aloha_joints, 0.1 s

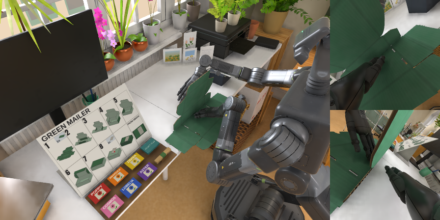R joints 65 19 -39 61 82 -84 -67, 594 -101 740, 0 10 -99, 0 99 10, 29, tips 55 104 74, 27 143 97, 4 153 102, -17 145 97, -40 123 85. L joints 34 7 -54 123 -2 -110 49, 392 -6 736, -5 1 -100, -100 8 5, 28, tips 55 -104 74, 26 -144 96, 3 -151 105, -17 -144 97, -40 -123 85. Torso joints 180. Base. Camera 52 760 1609, 48 -54 -69, -76 -65 -2
[0.602, 0.114, -0.934, 2.147, -0.038, -1.927, 0.850, 0.29, 0.055, -0.104, 0.074, 0.026, -0.144, 0.096, 0.003, -0.151, 0.105, -0.017, -0.144, 0.097, -0.040, -0.123, 0.085, 1.127, 0.340, -0.683, 1.060, 1.434, -1.463, -1.177, 0.30, 0.055, 0.104, 0.074, 0.027, 0.143, 0.097, 0.004, 0.153, 0.102, -0.017, 0.145, 0.097, -0.040, 0.123, 0.085, 0.180, 0.000, 0.000, 0.000]

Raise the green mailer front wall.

[0.655, 0.113, -0.938, 2.151, 0.062, -1.989, 0.891, 0.29, 0.056, -0.104, 0.074, 0.026, -0.144, 0.097, 0.003, -0.150, 0.106, -0.017, -0.144, 0.097, -0.040, -0.123, 0.085, 1.126, 0.340, -0.683, 1.059, 1.434, -1.463, -1.177, 0.30, 0.055, 0.104, 0.074, 0.027, 0.143, 0.096, 0.005, 0.153, 0.102, -0.017, 0.145, 0.097, -0.040, 0.123, 0.085, 0.180, 0.000, 0.000, 0.000]
